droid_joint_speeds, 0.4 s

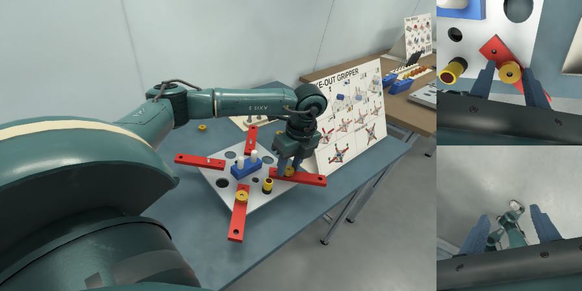R joints 98 97 -94 124 -89 93 -110, 310 -421 167, 0 0 -100, -68 -73 0, 60. L joints 71 47 -74 92 -103 92 117, 499 257 91, 0 0 -100, 96 -27 0, 41. Torso joints 405. Base. Head 50 40. Camera 84 65 523, 49 59 -64, 76 -64 0

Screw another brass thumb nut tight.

[0.00, 0.00, 0.00, 0.00, 0.00, 0.00, 0.00, 0.45, -0.06, -0.01, 0.09, 0.00, -0.04, 0.04, 1.25, 0.99, 0.000, 0.000, 0.000, 0.000, 0.00, 0.00]
